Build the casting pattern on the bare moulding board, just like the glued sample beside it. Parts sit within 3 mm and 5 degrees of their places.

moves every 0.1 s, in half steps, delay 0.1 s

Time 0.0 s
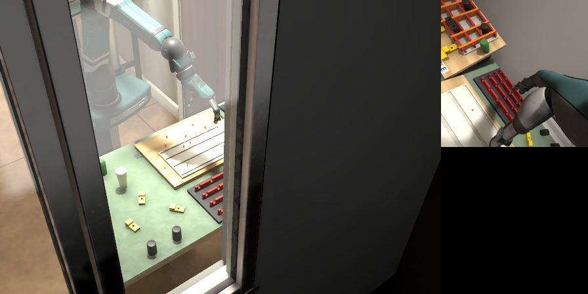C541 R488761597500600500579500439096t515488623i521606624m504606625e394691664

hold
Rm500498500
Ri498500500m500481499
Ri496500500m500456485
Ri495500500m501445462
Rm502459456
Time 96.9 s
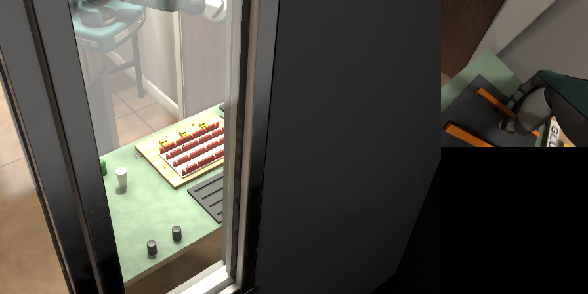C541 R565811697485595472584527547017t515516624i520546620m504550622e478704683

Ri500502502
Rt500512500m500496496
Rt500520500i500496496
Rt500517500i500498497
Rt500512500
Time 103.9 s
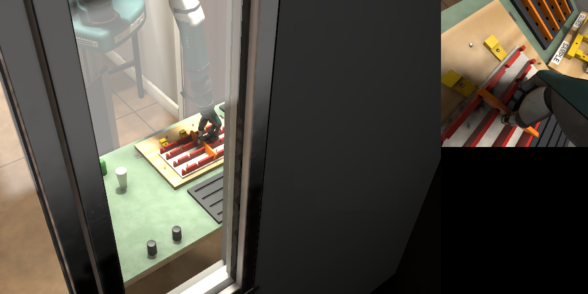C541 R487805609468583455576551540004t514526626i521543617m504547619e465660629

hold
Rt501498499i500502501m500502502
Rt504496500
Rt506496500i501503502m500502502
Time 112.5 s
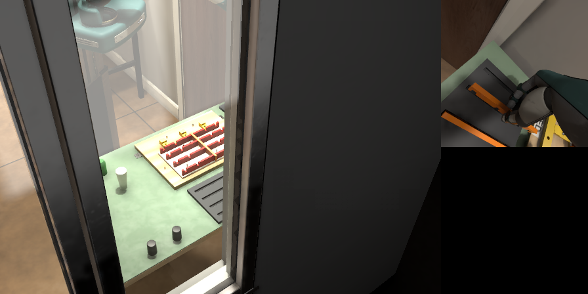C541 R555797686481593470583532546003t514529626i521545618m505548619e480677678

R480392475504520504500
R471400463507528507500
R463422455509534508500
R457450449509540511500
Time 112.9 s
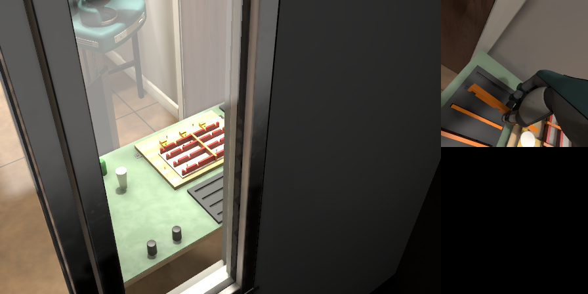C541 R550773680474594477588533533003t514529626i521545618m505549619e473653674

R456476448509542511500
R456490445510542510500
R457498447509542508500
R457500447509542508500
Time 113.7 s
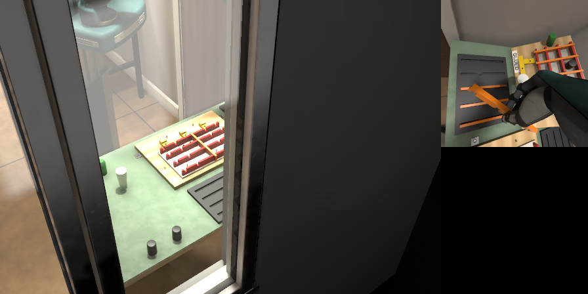C541 R531768660459590512588543481003t514529626i521545618m505549619e467642661

R456500448507542507500
R454500449506542508500
R454502449506542508500
R457500449506542506500
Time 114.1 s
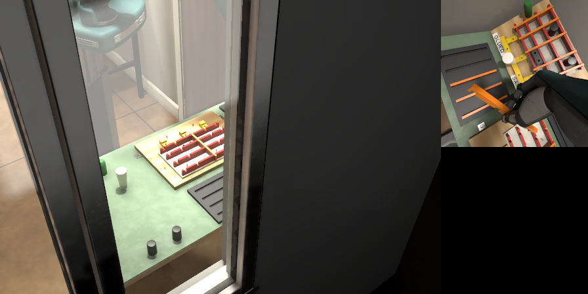C541 R523768651460588527578548460003t514529626i521545618m505549619e465639656

R456500451506542506500
R454502452504542507500
R456502454504542507500
R457500452504544507500
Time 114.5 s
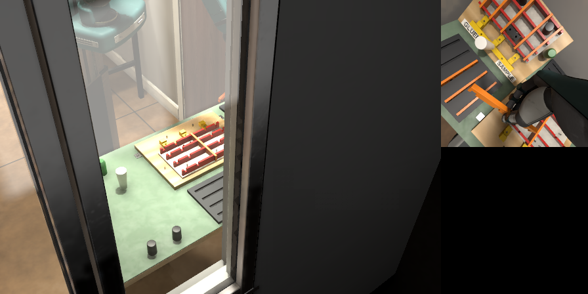C541 R513768640468584544557554438003t514529626i521545618m505549619e461636648

R456500454504544507500
R456500454504542507500
R454500455504542507500
R456500456504542507500
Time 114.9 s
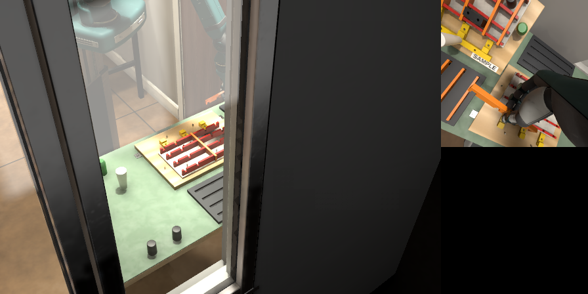C541 R505768632478582554535558426003t514529626i521545618m505549619e458635643

R456500456503542506500
R456500456503544506500
R456502456504544507500
R457502458504542507500
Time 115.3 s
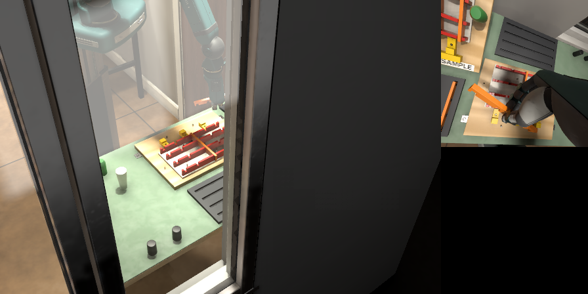C541 R495768621495579561504561421003t514529626i521545618m505549619e453633635

R459500459503542506500
R457500461503542506500
R456500459504542507500
R456500459503542508500
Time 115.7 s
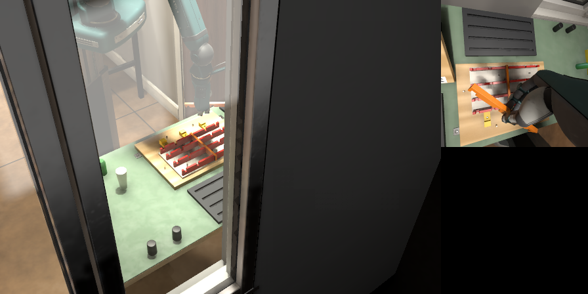C541 R488768613509578562480562424003t514529626i521545618m505549619e449633630

R459500459503544508500
R459502462501544507500
R459512462501542507500
R459524462503542508500
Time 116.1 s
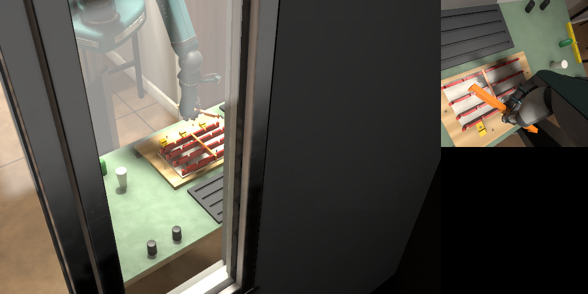C541 R479768604524578558453562437003t514529626i521545618m505549619e444633624

R460546461503542508500
R464568465501538507500
R473590476500528506500
R483600486500520503500
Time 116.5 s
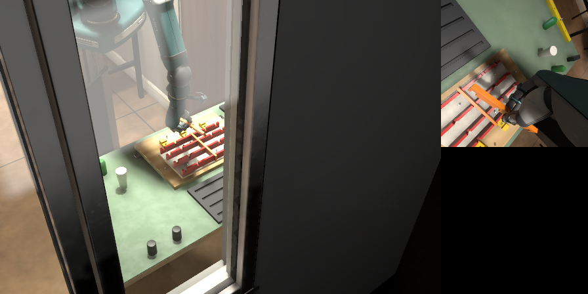C541 R470780595537579549432559457003t514529626i521545618m505549619e443644613

R493590493
R499568499500504500500
R501538501
hold
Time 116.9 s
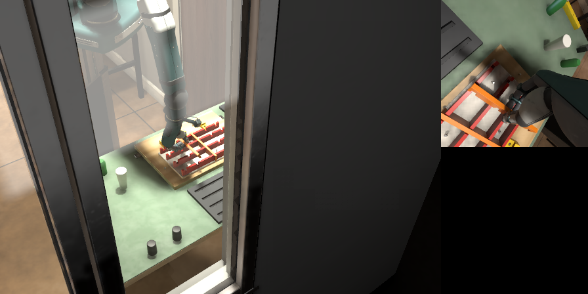C541 R468797593539579547428558462003t514529626i521545618m505549619e446656608

hold
hold
hold
hold
R503504500499504501500
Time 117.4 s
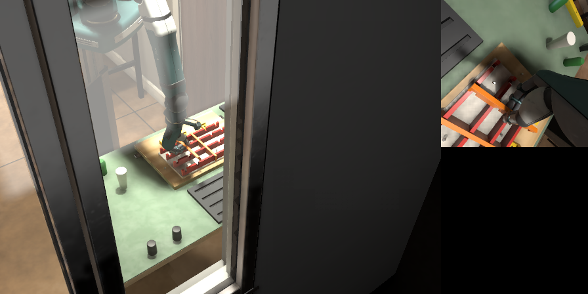C541 R469798593539579547428558462003t514529626i521545618m505549619e446656608

R504510499497508500500
R503514500
R500514500
R500514500
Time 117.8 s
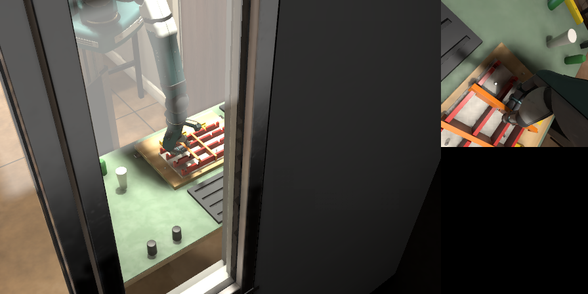C541 R469799593541580544427558463003t514529626i521545618m505549619e447658608

R500514500
R500512500
R499510499
R499508499500502500500
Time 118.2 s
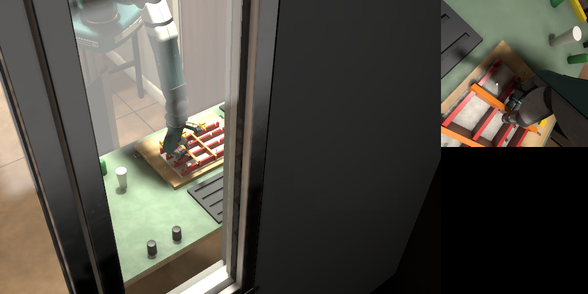C541 R469802593541580544427558463003t514529626i521545618m505549619e447660607

R497504497
R496502499
R496502499
R497504500
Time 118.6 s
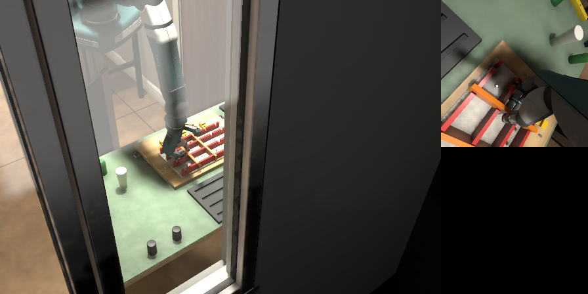C541 R469804592541580544427558464003t514529626i521545618m505549619e447661606

R500504500
R500506500
R500506500
R500506500
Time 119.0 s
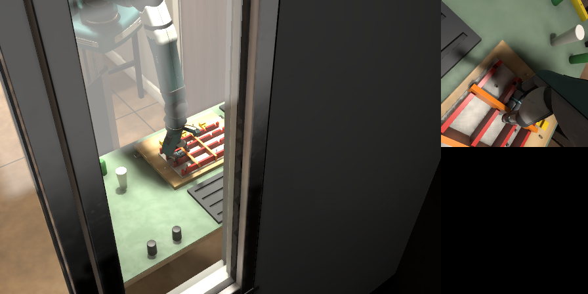C541 R469805592541580544427558464003t513528626i521545618m505548619e447662606

Rt502509498
R500504500
Rt503509498
hold
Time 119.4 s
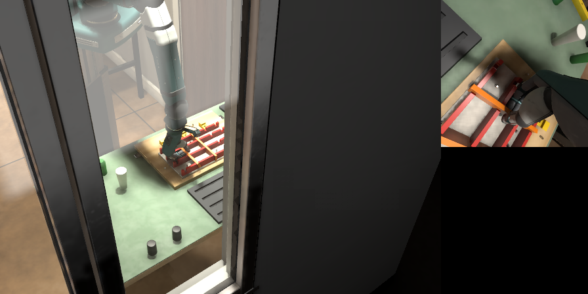C541 R469805592541580544427558464003t514527626i521544618m505548619e447663606

hold
Rt502498499i500501501m500502502
Rt505496500m500503502
Rt506495500i500502501m500503502
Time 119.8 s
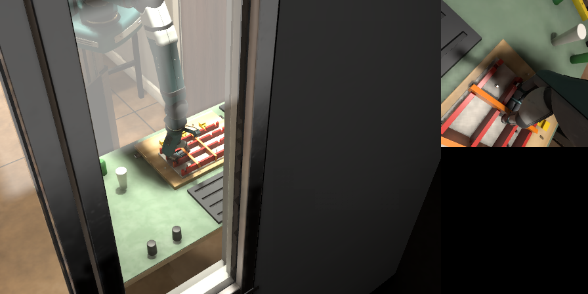C541 R469805593541580544427558464006t514526626i521545618m505549620e447663606

Rt505493500i501502501m500501501
Rt500493500
Rt497494500i500500501m500499500
Rt496494500
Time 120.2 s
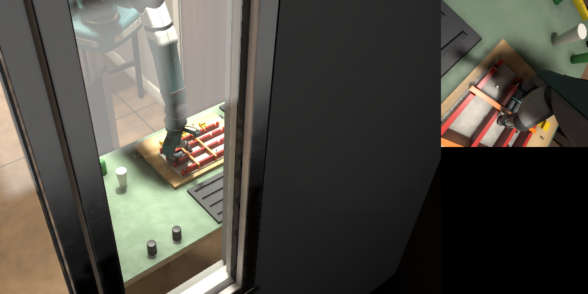C541 R469805592541580544427558464015t519518626i522547619m505550621e447663606

Rt496495499
Rt497496499
Rt498496500i500500501m500500501
Rt499497500
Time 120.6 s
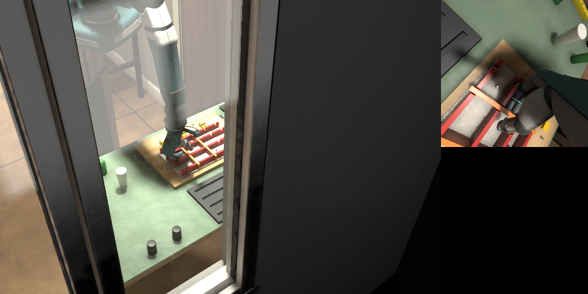C541 R469805592541580544427558464020t515513625i521546620m505550621e447663606

Ri500501501
hold
R499498499
R496492499
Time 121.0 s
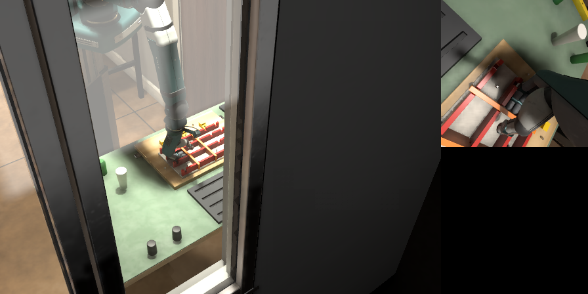C541 R469805592541580544427558464023t514510625i521547621m505550622e447663606

R497474500t500501500
R504458504500496500500t500502500
R520456520499478496500t501503500
R533466535499462493500
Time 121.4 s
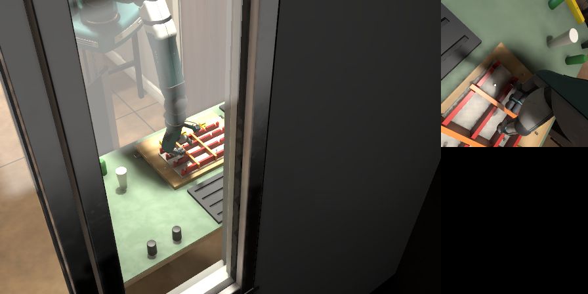C541 R470798594540579546430559459022t514512625i521547621m505550622e447656609

R540478542497454492500
R543488542497452492500t500501500
R543494542497450492500
R541498544499450493500
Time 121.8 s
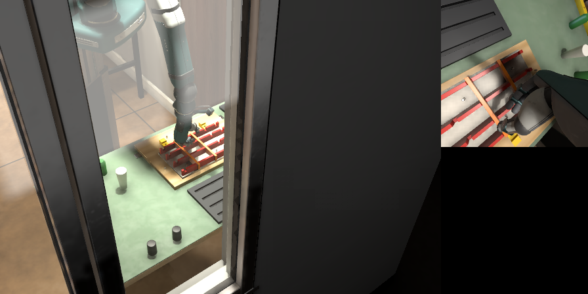C541 R478795604526578556452561437020t515513625i521547621m505550622e453653616

R541500544497452492500
R541500544497452492500
R540500542496452493500
R543500542496452493500
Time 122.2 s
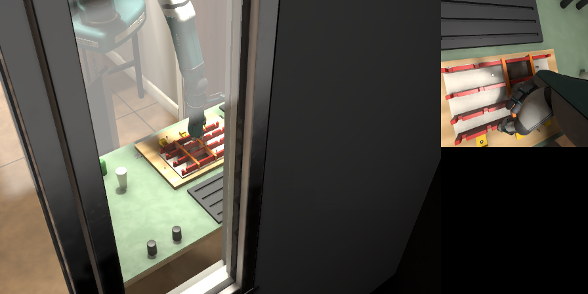C541 R486795612511578561477562425020t515513625i521547621m505550622e457653621

R544498544496452493500
R543498545496452493500
R541498544496452493500
R543500545496452493500
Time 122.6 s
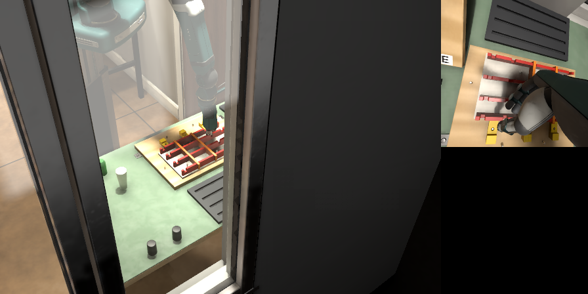C541 R495795623491580559513560421020t515513625i521547621m505550622e464653631

R543500545496452493500
R543500548496452493500
R541498549496452493500
R541498549494452494500
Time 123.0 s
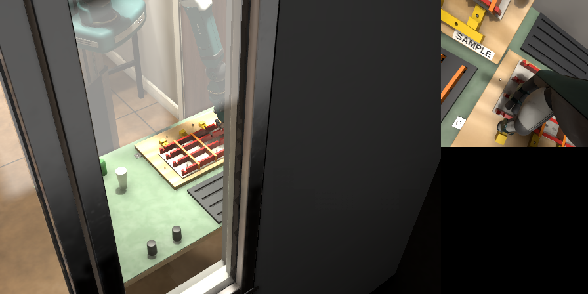C541 R503795633475583550543556429020t515513625i521547621m505550622e468654639

R541498549494452494500
R543500551493452493500
R543500551493452493500
R543498551493452493500
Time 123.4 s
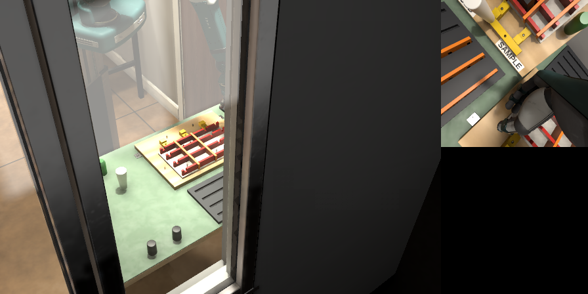C541 R510795642465586538566551444020t515513625i521547621m505550622e471655645

R543498551493452493500
R541498552493452493500
R540498553493452493500
R540500553493452493500
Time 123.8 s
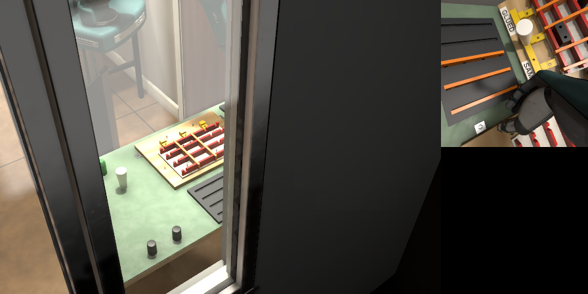C541 R519794651459589519584545469020t515513625i521547621m505550622e474657654

R540500553491452492500
R543500553491452492500
R541498555491452492500
R540500556491454492500
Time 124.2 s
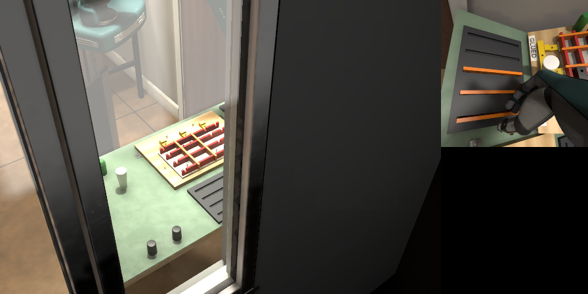C541 R528795662460592499592539498020t515513625i521547621m505550622e476659662

R541502555491454492500
R541504555490454490500
R540510556490452490500
R537520553489454492500
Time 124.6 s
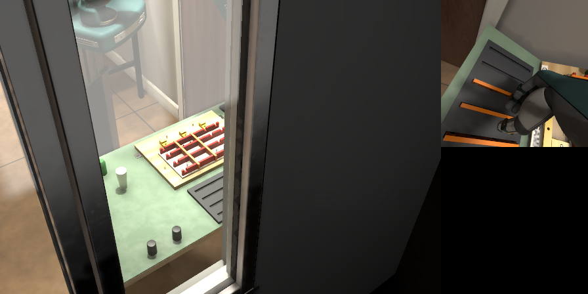C541 R538796674472593477589534531020t515513625i521547621m505550622e478664672

R530532544491464492500
R520540528494476494500
R510528515
R503510506
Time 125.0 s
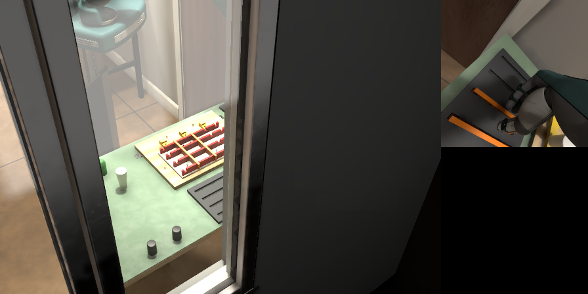C541 R543802680480593468582533546020t515513625i521547621m505550622e479672676

hold
hold
R501522501t500503499i499500500
R504542501500498500500
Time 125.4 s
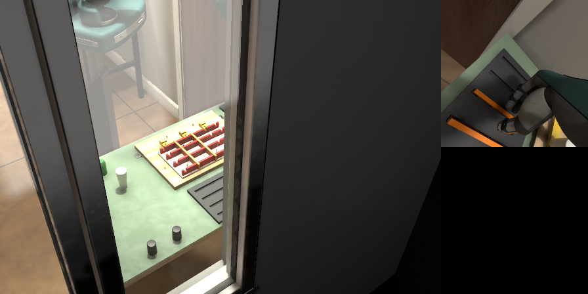C541 R543804680481593469582533546019t515514625i521547621m505550622e479674676

R500542500
R497528497
R497514497
hold
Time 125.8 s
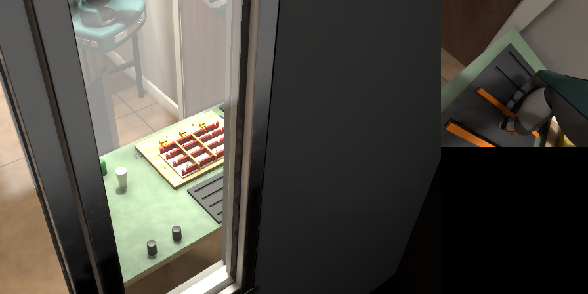C541 R543810680481593468582533547017t515516624i520547621m505550622e480679676

hold
Rt500511500m500496496
Rt500519500i500495496
hold
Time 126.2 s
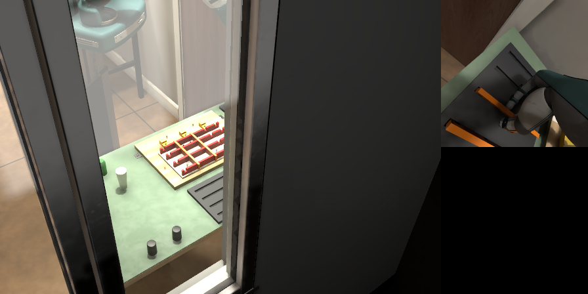C541 R543811680481593468582533547010t515522624i520547621m505548620e480680676

Rt500512500i500495495
Rt501518498i499494495
Rt502525495i499492493m500497497
Rt503530492i499489492m500495497
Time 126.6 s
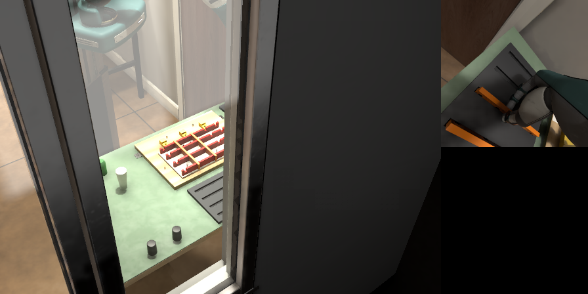C541 R543810680481593468582533547003t514529626i519545618m505548619e480680676

R500502500t504533487i500486489m500493495
Ri498485489m501490494
Rt505530487m502487492
hold
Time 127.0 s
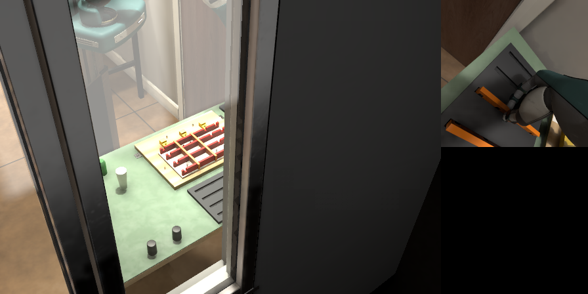C541 R543810680481593468582533547002t514530626i521545617m504549619e480680676

hold
R499482499t501506499i499498500m500498499
R496462496500502500500t500507499i500499500m500499500
R487438482t499504499
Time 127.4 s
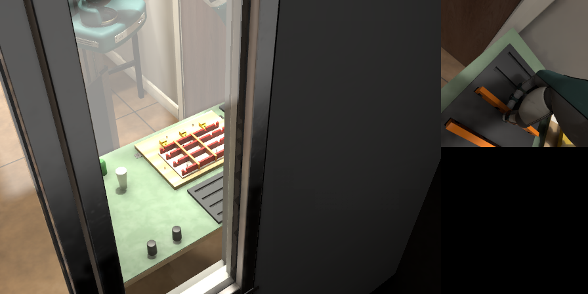C541 R543807680481593468582533547003t514529626i521546618m504548619e480676676

R474426466499498501500
R460438444496496504500
R446460424494496506500t499506499
R439482414493498507500
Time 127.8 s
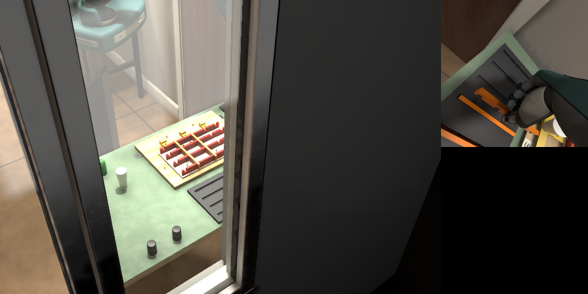C541 R536795672480592466581535547004t514528626i522545618m504549620e477664673

R436492411493498507500
R436496409493498507500
R437496407493500507500
R437496407496500507500
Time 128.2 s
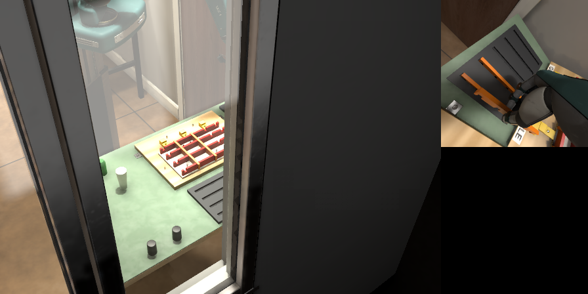C541 R522793651477589461579541546004t513528626i522545618m504549620e474655660

R436496409496500507500
R436498409496502507500
R437498407496502507500
R437500407497502509500
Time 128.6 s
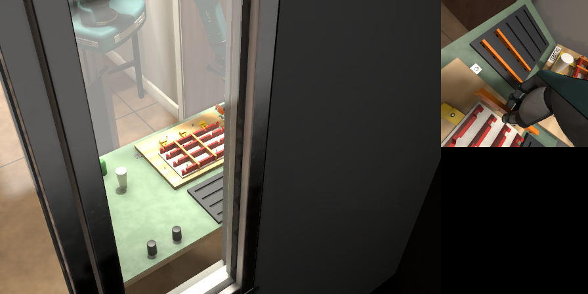C541 R508793632472586458577546544004t513528626i522545618m504549620e470652647

R440506413497504509500
R454520435
R471532461
R487524482499500501500
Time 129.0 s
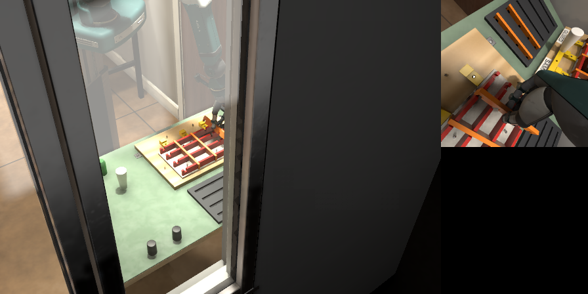C541 R499796618468585457576550542004t513528626i522545618m504549620e468654638

hold
hold
hold
R501504499500504497500
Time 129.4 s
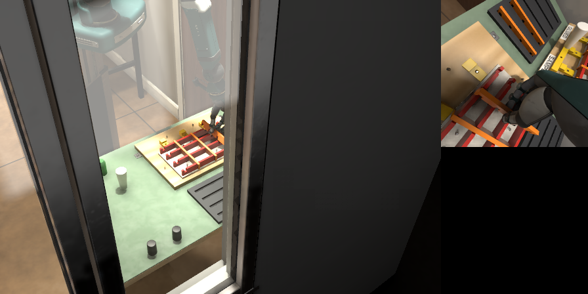C541 R498797617468585457576550542004t513528626i522545618m504549620e468655637

R501510499499506493500
R500514500
R499514501
R500514500
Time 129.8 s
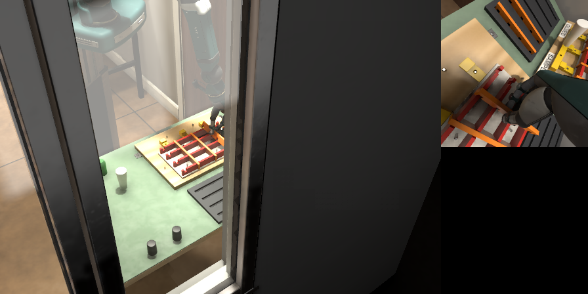C541 R498800617469585457579548539004t513528626i522545618m504549620e468656637

R500514500
R500512500
R500510500
R501508501
